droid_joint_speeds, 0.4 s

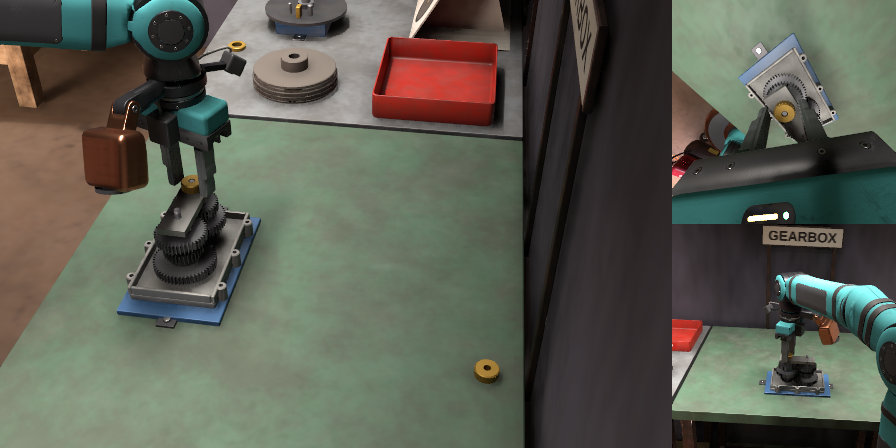R joints 13 -4 104 0 79 135, 604 -127 954, 0 0 -100, 52 -85 0, 40. Camera 379 -986 1563, 35 70 -62, 89 -46 -1

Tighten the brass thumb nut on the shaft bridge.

[0.00, 0.00, 0.00, 0.00, 0.00, -1.94, 0.63]
